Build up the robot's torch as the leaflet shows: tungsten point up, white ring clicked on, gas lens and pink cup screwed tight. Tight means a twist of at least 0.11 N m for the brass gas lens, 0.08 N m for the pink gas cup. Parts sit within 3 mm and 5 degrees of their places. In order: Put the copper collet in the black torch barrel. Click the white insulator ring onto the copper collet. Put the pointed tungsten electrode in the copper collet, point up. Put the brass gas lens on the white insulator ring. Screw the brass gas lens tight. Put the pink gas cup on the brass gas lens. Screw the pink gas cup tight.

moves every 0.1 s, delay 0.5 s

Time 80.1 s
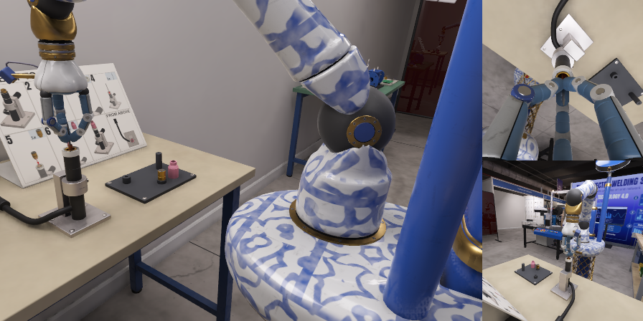C523 R417567417501600500534500594000t500494646i506504646m492505646e486477384

R500497500t500499500i501500500m499501500
R501489500t500498499i502501499m499501499
R501480501t500497500m498501500
R503473503502498503500t500493500i505503500m495503500
R505472506504495506500t500488501i510506501m490506501
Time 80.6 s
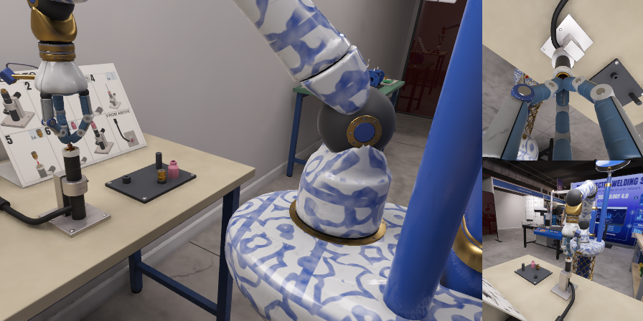C523 R417567417501600500534500594001t500493646i507504647m491505646e486477384

R510479511505492508500t500484501i514508501m486508501
R515489517507489510500t500485500i513508500m487508500
R516495519509488511500m492504500
R516499519509488511500i505503500m497502500
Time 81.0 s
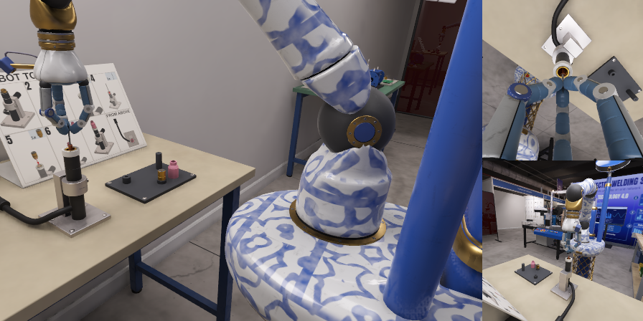C523 R417559417499600501533499594007t500489646i509505646m489506646e489474383

R515501518509488510500
R515502518510488509500
R514503517511487508500
R514505517511487507500
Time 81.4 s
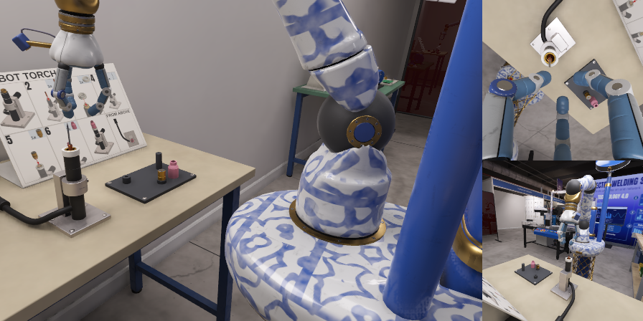C523 R422553424484598510518493598040t500472647i524514646m475515646e502465383

R515506518511486506500
R515507519511486504500
R514508518511486502500
R514510518511485501500
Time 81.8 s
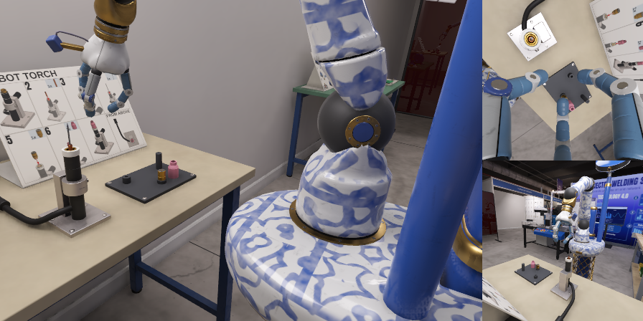C523 R429554432467592519501480598043t500470646i526515647m474515647e513460384

R515511519511485500500
R514512519511485498500
R513513517510485496500
R513514517509485495500
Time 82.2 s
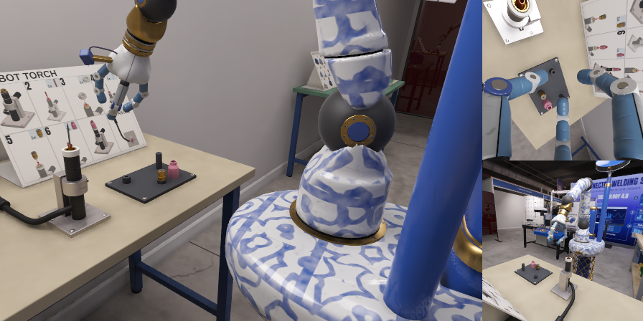C523 R435557441456586526481463591043t500470646i526515647m474515647e519458387

R512515517508485493500
R511516516508485492500
R510517515506485492500
R510518514505485491500
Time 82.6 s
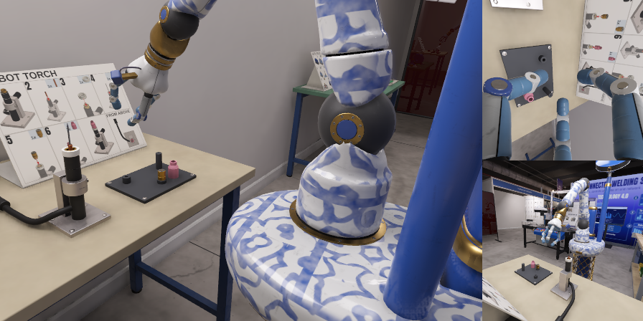C523 R441562448452583528460451577043t500470646i526515647m474515647e522458393

R508519513504485489500
R507519511502486488500
R506519510501487488500
R506520510500487487500
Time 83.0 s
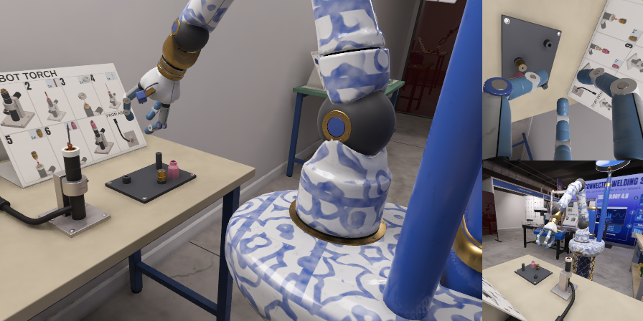C523 R446570455455585526438449560043t500470646i526515647m474515647e521460402

R504521508499487487500
R503521507498488487500
R503521506497488486500e477518512
R502522505496488486500
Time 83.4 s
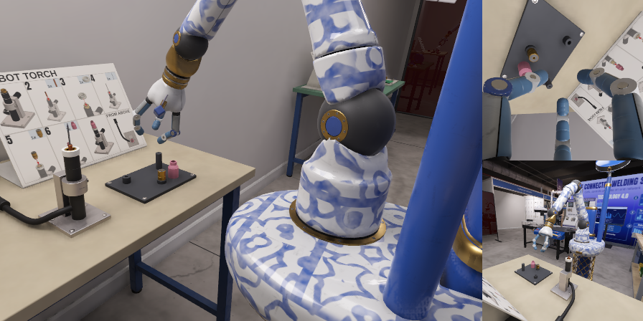C523 R450579460465591520418460542043t500470646i526515647m474515647e517465409

R501523504495489487500
R501524504495490488500
R499520502496492491500
R499515501497494494500
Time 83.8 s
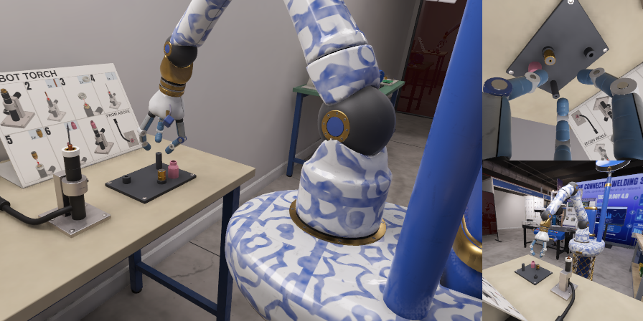C523 R452588463481598511405479525043t500470646i526515647m474515647e508472415

R500508500498497497500
R500502500500499499500
hold
hold
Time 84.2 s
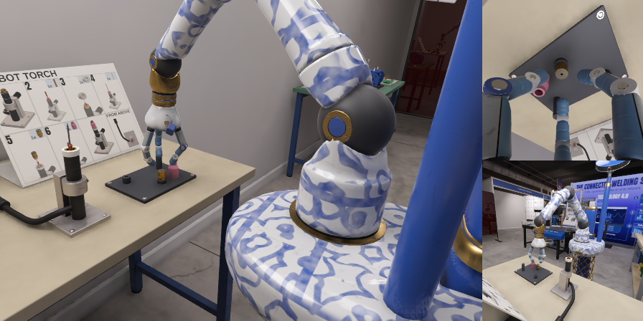C523 R453598465498600501401498510043t500470646i526515647m474515647e500482422

R500503500t500502500i498499500m502498500
R500507500i496498499m504497499
R500510500t500513496i483490493m517490493
R500510500t500503500i498499500m502499500
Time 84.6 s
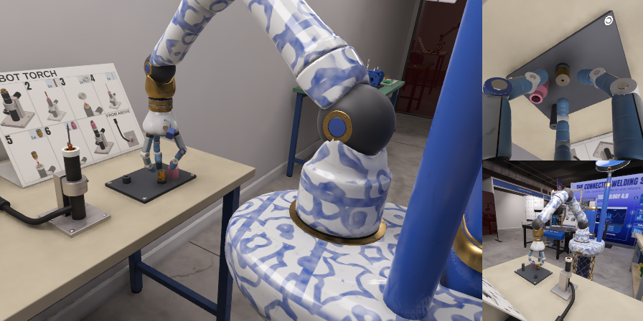C523 R453600465501600500400501507043t500470646i526515647m474515647e498484423

R500508500t500510497i489493496m511494496
R500506500t500496502i506503503m494504503
R500503500
Ri508505503m492505503
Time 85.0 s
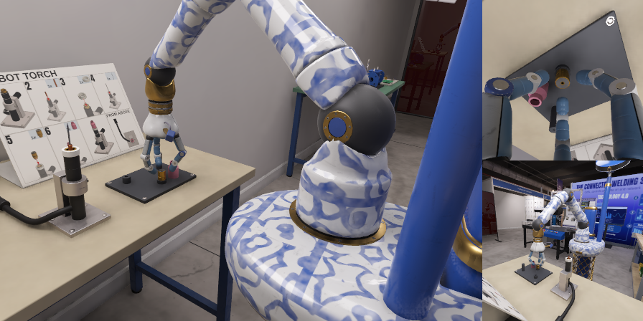C523 R453603465501600500400501507031t500475646i520512645m480511645e497485424

R500500500i504502501m496502501
hold
Rt500502500i498499500m502499500
Rt500505500i496498500m504498500
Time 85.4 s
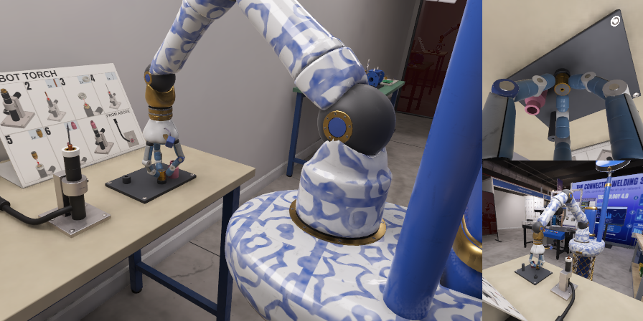C523 R453606465501600500400501507028t500477646i519511645m481511645e496487424

Rm504498500
Rt500504500i496498500m504498500
Rt500504500i496498500m504498500
Rt500504500i496498500m504498500
Rt500504500i496498500m504497500
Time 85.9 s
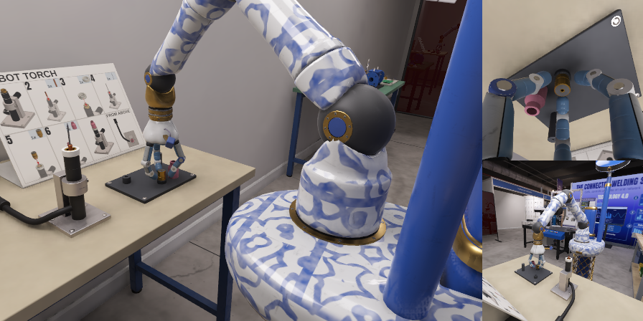C523 R453606465501600500400501507033t500476646i521512646m479512646e496487424

Rt500499500i496498500m504497500
Rt500501500i499500500m500499500
Rt500504498i496497497m504498497
Rt500508497i492495495m509495495
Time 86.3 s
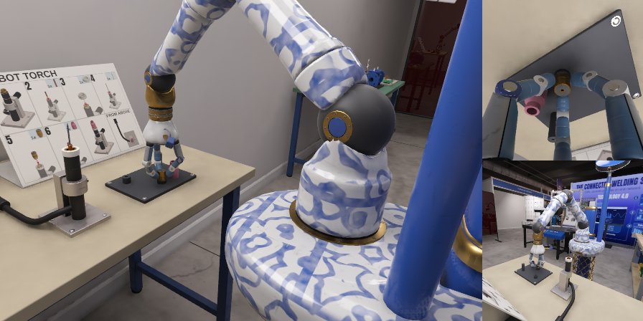C523 R453606465501600500400501507023t500481646i517510647m483510646e496487424

Rt500509496i489494494m511494494
R500498500
R500492500
R499485499
R496477493500498500500
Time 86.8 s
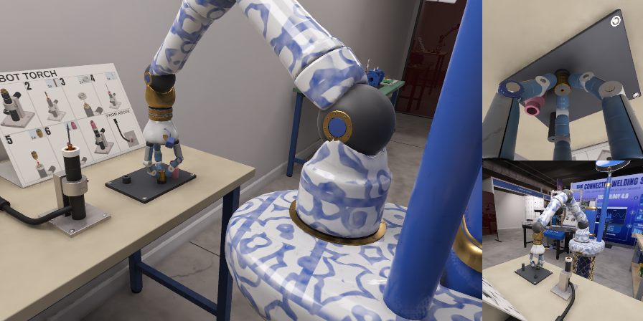C523 R453606465501600500400501507017t500483646i515508646m485508646e496487424

R491470486500496500500
R486464479500494499500
R482461474499493499500
R479461471499492500500
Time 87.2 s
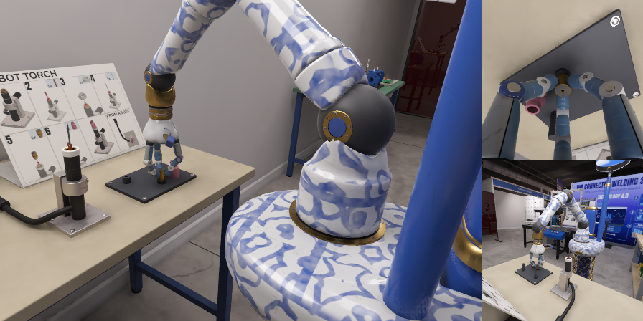C523 R453604465501600500400501507016t500484646i514508646m486508646e497485423

R478462469500490500500
R478463468500490500500
R477464468499490500500
R477465468499490499500
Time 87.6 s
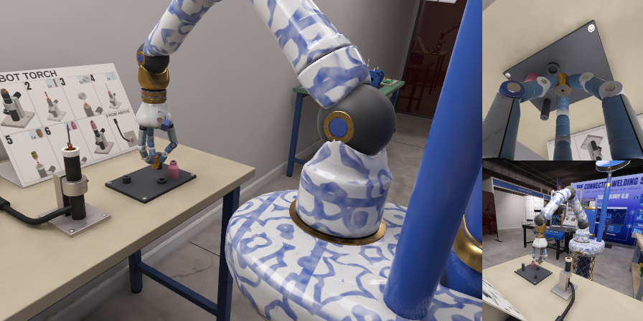C523 R448590458501600500400501500016t500484646i514508646m486508646e499477416

R477466467500490499500
R476467466500490500500t500508496i489496495
R476469466500491500500
R475472466499492500500
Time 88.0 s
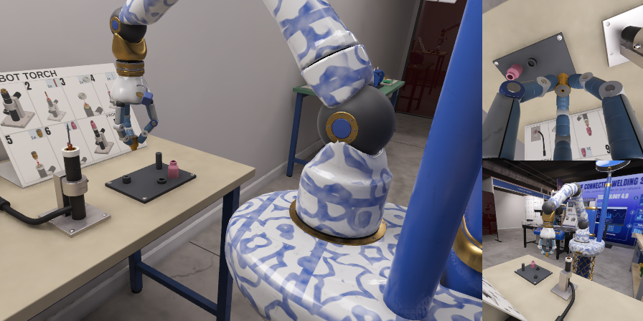C523 R438573444501600500401501486016t500484646i514508646m486508646e501472407

R477477469499493500500
R483488477500495500500
R490499486
R496502493
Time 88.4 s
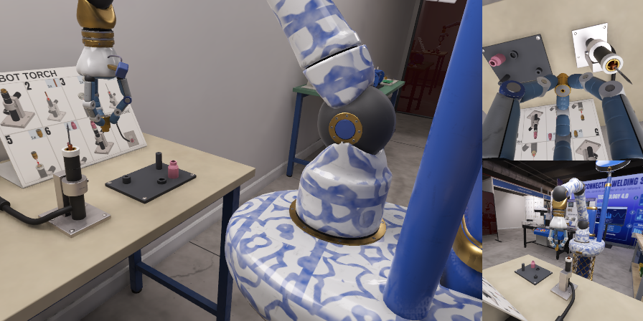C523 R427558429501600500404501471016t500485646i514508646m486508646e499471401

hold
R500499500
hold
R500500500
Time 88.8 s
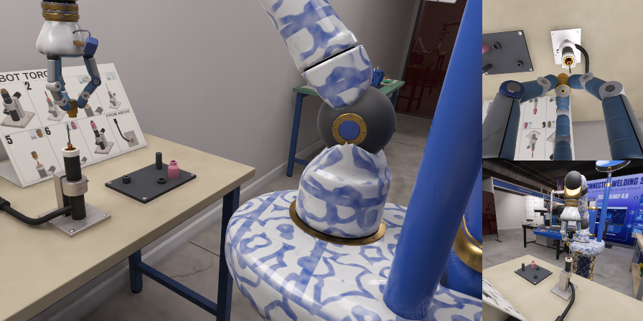C523 R418550418502600500407502462016t500485646i514509646m486508646e495473398

R500502501
R500504501
R501505501
R501505500
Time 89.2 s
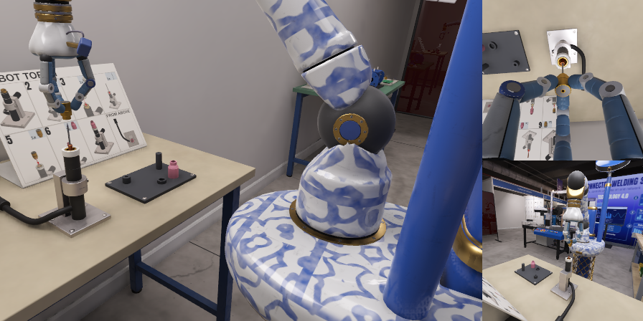C523 R417550417501600500407501462016t500485646i514509646m486508646e495473397

R500504500
R500504500
R500505500
R500505500
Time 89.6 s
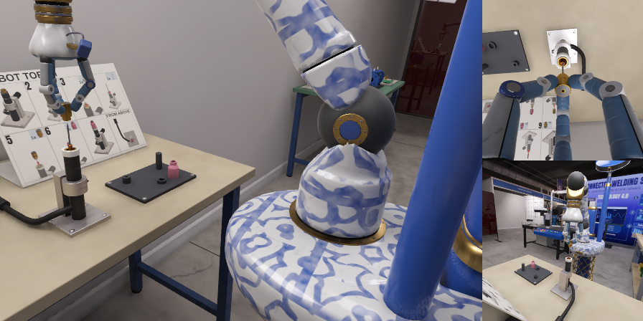C523 R417552417501600500407501462016t500485646i514509646m486508646e494473398

R500505500
R500505500
R500505500
R500505500
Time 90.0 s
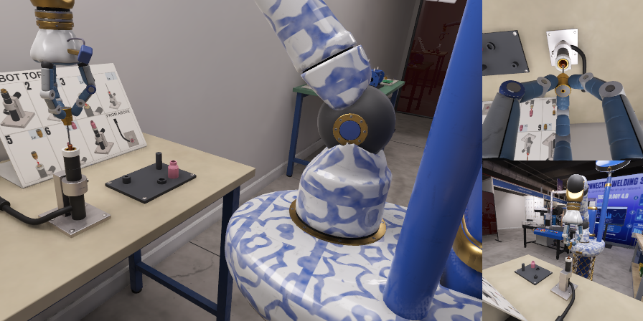C523 R417554417501600500407501462016t500485646i514509646m486508646e494473398

R501504500
R501504500
R500505500
R500505500
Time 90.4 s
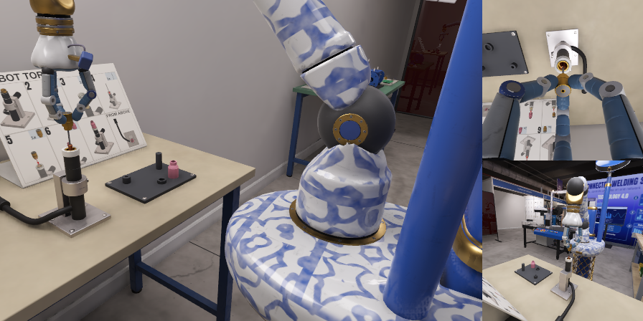C523 R417557417501600500407501462016t500485646i514509646m486508646e493474398

R500505500
R500505500
R500505500
R500505500
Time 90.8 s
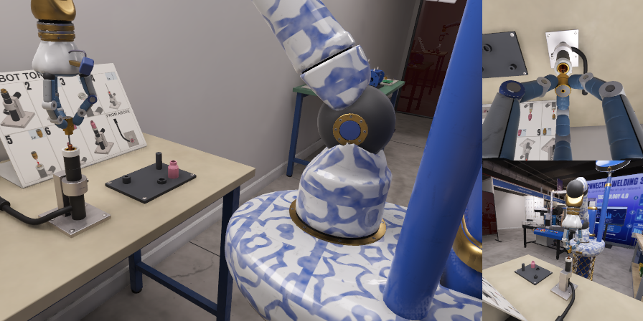C523 R417559417501600500407501462016t500485646i514509646m486508646e493474398

R500505500
R500505500
R500505500
R501505500
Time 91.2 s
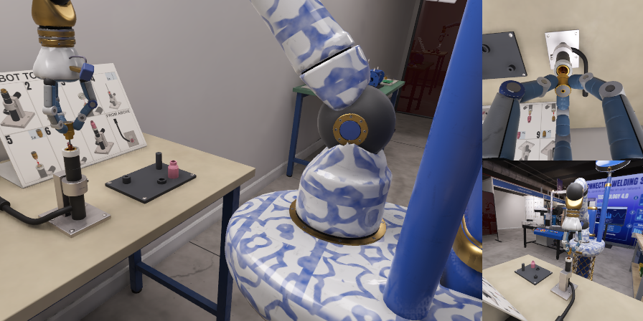C523 R417561417501600500407501462016t500485646i514509646m486508646e493475398

R501504500i489497495
R500504501
R500504500
R500502500
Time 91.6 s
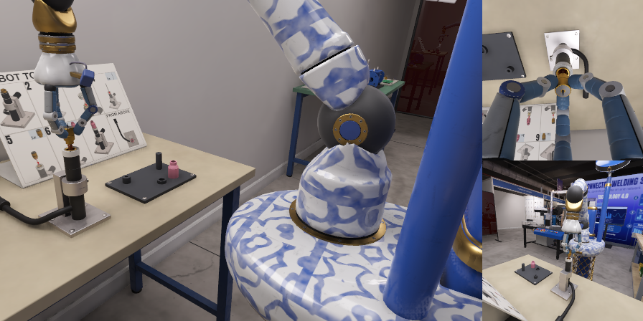C523 R417564417502600500407501462016t500485646i514509646m486508646e492475399

R500501500
R500501500
R500501500
hold
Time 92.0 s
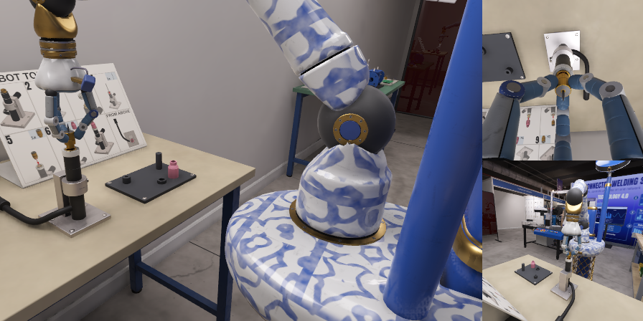C523 R417566417501600500407501462016t500485646i513509646m486508646e491476399

hold
R500500500499521500500
R500500500499542500500i490495495m510495495
R500500500500548500500
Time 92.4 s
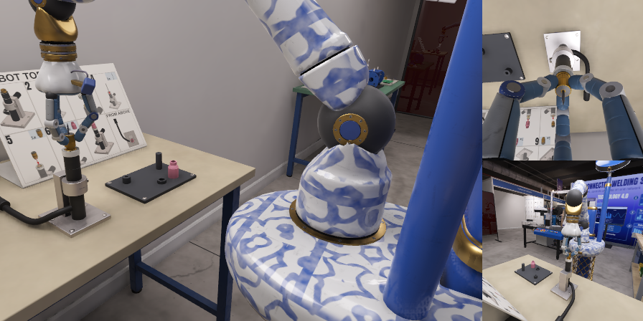C523 R417567417501600500407501462016t500485646i513510646m486508646e491476399

R500500499500549500500
R500500499500550500500
R500500500500549500500
R500500500500549500500
R500500500500549500500
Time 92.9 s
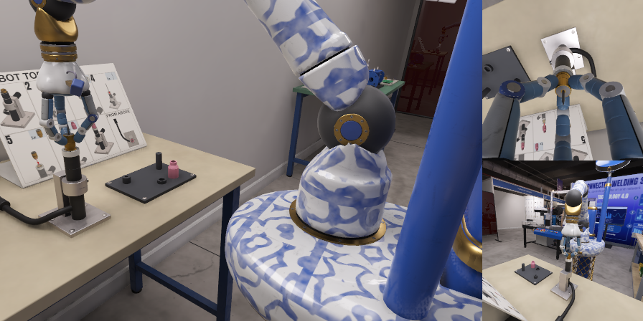C523 R417567417501600499400501502016t500485646i514509646m486509646e490476396

R500500500500549500500
R500500500500549500500
R500500500500549500500
R500500500500549500500
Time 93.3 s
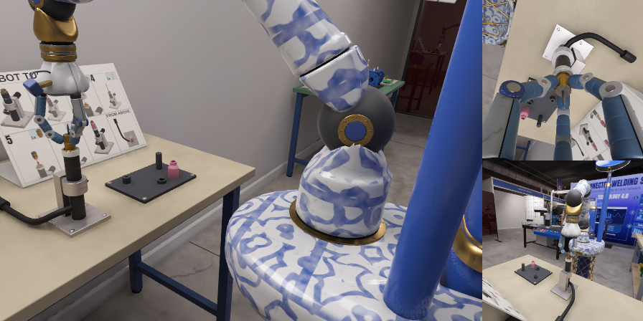C523 R417567417501600500429501571016t500485646i514509646m487509646e489476392

R500500500500549500500i488497495m509493496
R500500500500549500500
R500500500500549500500
R500500500500548500500
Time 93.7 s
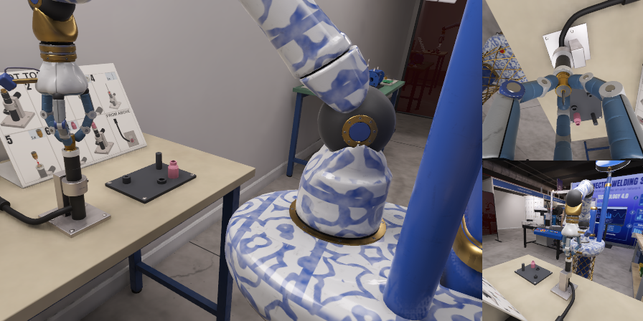C523 R417567417501600500498500600016t500485646i514509646m487509646e487476387

R500500500500549500500
R500500500500545500500
R501500500500527500500
R501500500500509500500
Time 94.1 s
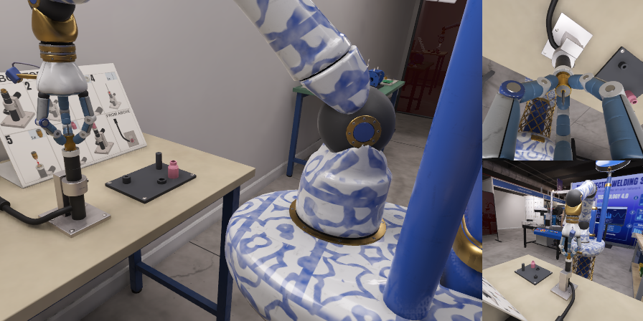C523 R417567417501600500567499574016t500485646i514509646m487509646e486477383

hold
hold
Rt500504499i494498498m505497498
R500500500500497500500t500501500i499500500m501500500
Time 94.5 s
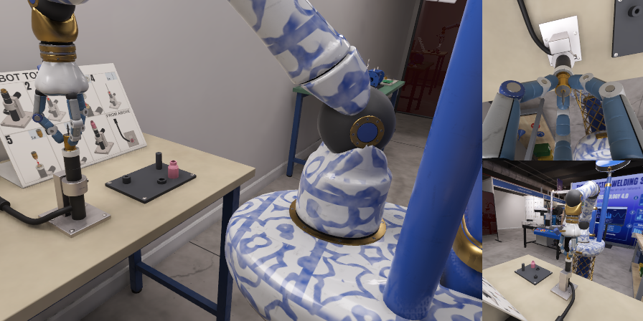C523 R417567417501600499599499514016t500485646i514509646m487509646e484478379

R500501500500491500500t500499500i501501500m499500500
R500501500500483500500t500499500i501501500m499501500
R500500500500468500500t500498499i502501499m498501499
R500500500500455500500t500497499m498502499
R501500500501450500500i502501500
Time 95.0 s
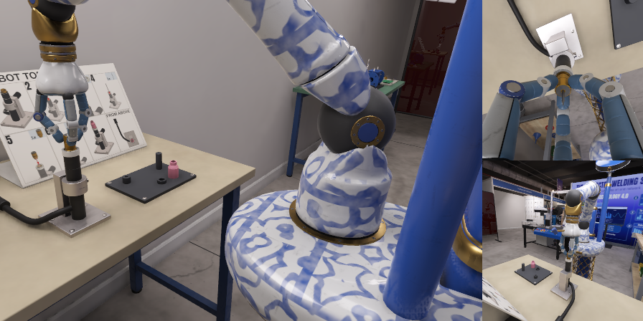C523 R417567417501600499599499512016t500484646i514509646m486509646e484478379

R500500500500449500500t500498500i502501500m497501500
R500499500500450500500t500498501i502500501
R500499501500449500500m498500501
R501499500500449500500
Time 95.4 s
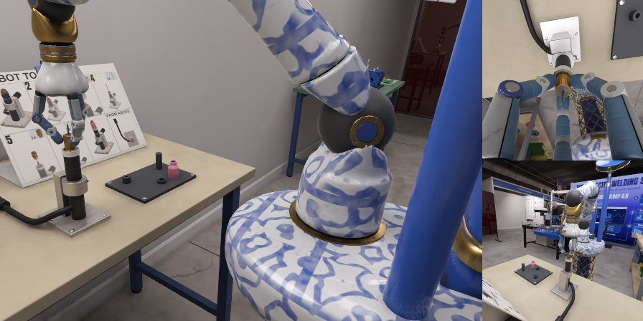C523 R417567417501600499588499548021t500482646i516510646m485510646e485478382

R500500500500450500500
R500500500500449500500
R500500500500449500500
R500500501500450500500
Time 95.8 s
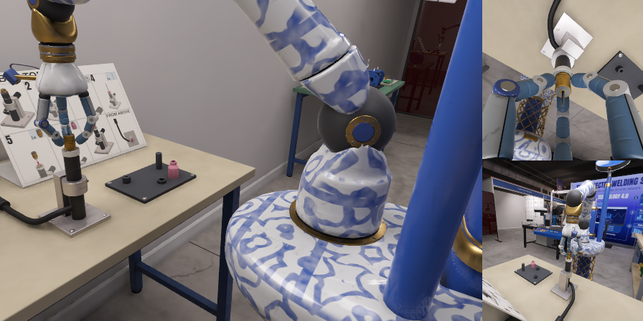C523 R417567417502600500528499596026t500479646i518511646m482511646e487476387

R500499500500450500500
R500499500500449500500t500499500
R500500500500449500500
R500500500500449499500
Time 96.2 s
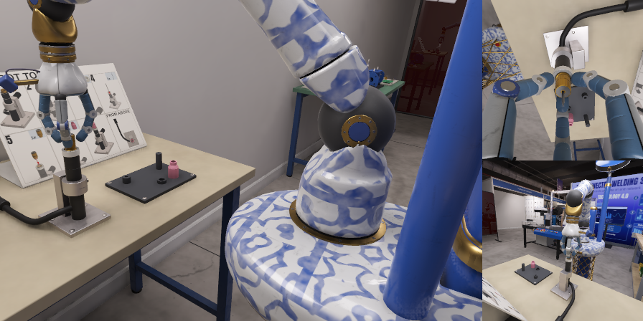C523 R417567417501600500451500587027t500479646i519511647m481511647e489476391

R500500500500450499500
R500500500500449500500
R501500500500449500500
R501500500500449500500
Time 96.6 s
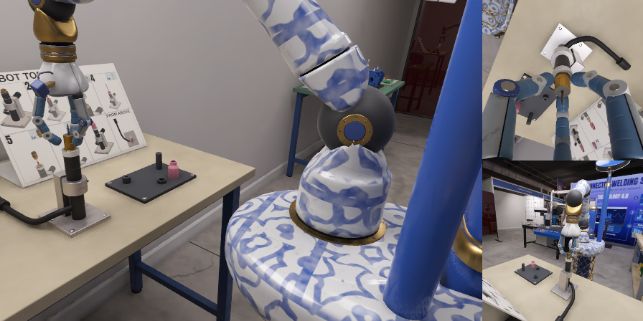C523 R417567417501600500404501527027t500478646i519511647m481511647e490476396

R500500500500450500500
R500500500500450500500
R500500500500449500500
R500499500500449500500
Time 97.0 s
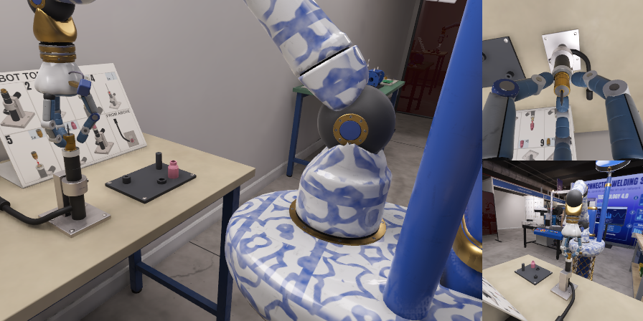C523 R417567417501600500409501459028t500478646i519511647m481511647e491476400

R500500500500449500500
R500500500501449500500
R500500500501449500500
R501500500500450500500
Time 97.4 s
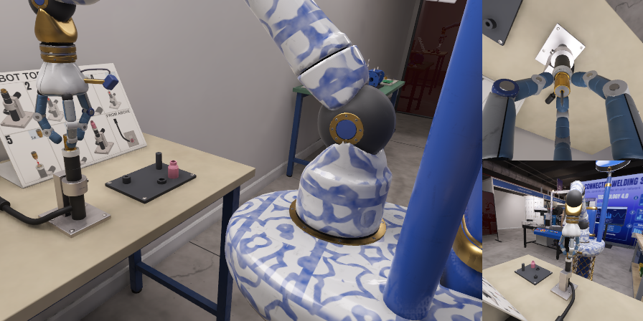C523 R417568417501600500474500403028t500478646i519511647m481511647e493477406

R501500500500454500500
R500499500500471500500
hold
hold
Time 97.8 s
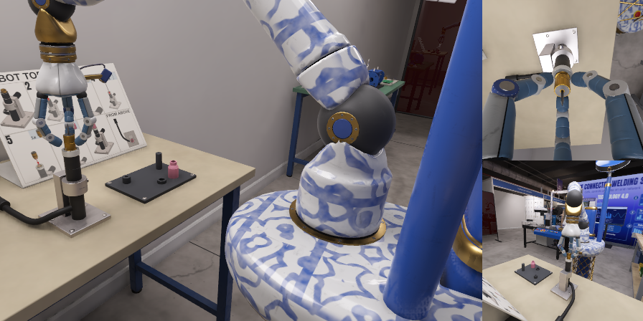C523 R417567417501600500551499414028t500478646i519511647m481511647e493479410

hold
Rt500504500i495497500m505497500
R500500500
Rt500504501i495497500m505497500
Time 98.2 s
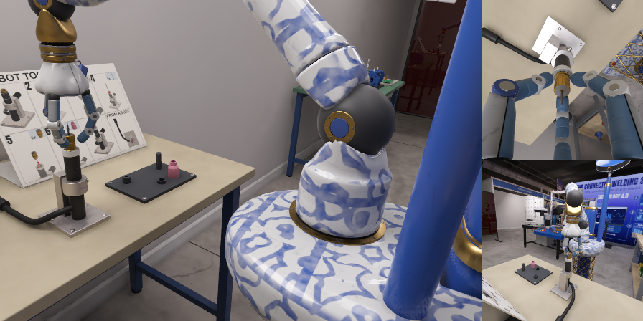C523 R417567417501600500588499453028t500478646i519511647m481511647e494480413

Rt500504500i495497499m505497499
Rt500505500i499499500m505497500
Rt500502499i497498499m503499499
Rt500505497i492496496m507496496
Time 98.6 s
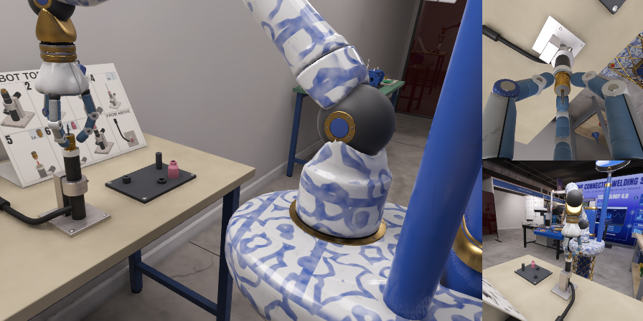C523 R417567417501600500588499453021t500481646i516509647m484509647e494480413

Rt500506496i490494494m509495494
R500500500500512500500t500506497i490494495m508495495
R500500500500533500500
R500500500500547500500i491496496
R500499500500552500500t500507497i490495495m509495495
R500499500500553500500i489495494m510494495
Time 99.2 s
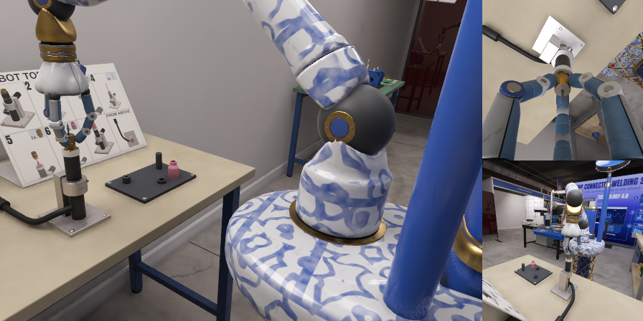C523 R417567417501600500588499453016t500483646i514508647m487508647e494480413

R500500500500552500500t500508496i487494493m511493494
R500500500500552500500
R500499500500552500500i488494494
R501499500500552500500t500508497
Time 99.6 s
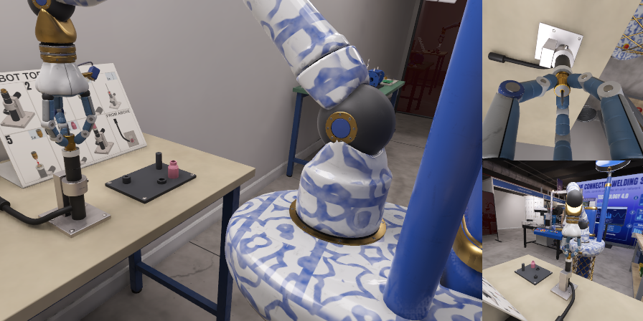C523 R417568417502600500551499414016t500483646i514507647m487508646e493479409

R501500500500553500500
R501500500500553500500
R501499500500552500500
R501499500500552500500
